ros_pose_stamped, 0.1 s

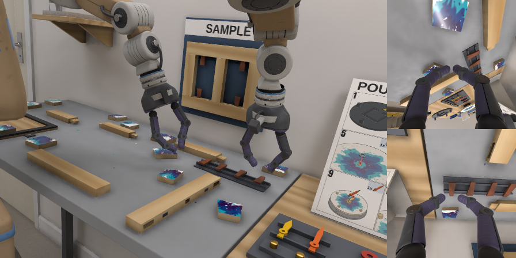R 557 -244 877, 20 4 -98, -19 98 0, 24, tips 0 -21 146, 0 20 146. L 451 -67 884, 22 -37 -90, 94 -18 30, 4, tips 0 11 146, 0 -10 147. Base. Camera -17 -564 1125, 70 66 -28, 71 -70 10
right_pose: {position: {x: 0.5570, y: -0.2444, z: 0.8771}, orientation: {x: -0.097, y: 0.990, z: 0.011, w: 0.102}}
right_gripper: {position: 0.0244}
right_thumb: {thumb_x: 0.0000, thumb_y: -0.0207, thumb_z: 0.1456}
right_index: {index_x: 0.0000, index_y: 0.0203, index_z: 0.1465}
left_pose: {position: {x: 0.4505, y: -0.0673, z: 0.8837}, orientation: {x: 0.767, y: 0.603, z: -0.026, w: 0.218}}
left_gripper: {position: 0.0042}
left_thumb: {thumb_x: 0.0000, thumb_y: 0.0108, thumb_z: 0.1463}
left_index: {index_x: 0.0000, index_y: -0.0100, index_z: 0.1466}
base: {forward: 0.0000, left: 0.0000, turn_left: 0.000}

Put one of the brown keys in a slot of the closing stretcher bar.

right_pose: {position: {x: 0.5568, y: -0.2444, z: 0.8576}, orientation: {x: -0.097, y: 0.990, z: 0.010, w: 0.103}}
right_gripper: {position: 0.0248}
right_thumb: {thumb_x: 0.0000, thumb_y: -0.0208, thumb_z: 0.1456}
right_index: {index_x: 0.0000, index_y: 0.0207, index_z: 0.1462}
left_pose: {position: {x: 0.4507, y: -0.0672, z: 0.8836}, orientation: {x: 0.767, y: 0.603, z: -0.027, w: 0.217}}
left_gripper: {position: 0.0044}
left_thumb: {thumb_x: 0.0000, thumb_y: 0.0110, thumb_z: 0.1464}
left_index: {index_x: 0.0000, index_y: -0.0100, index_z: 0.1467}
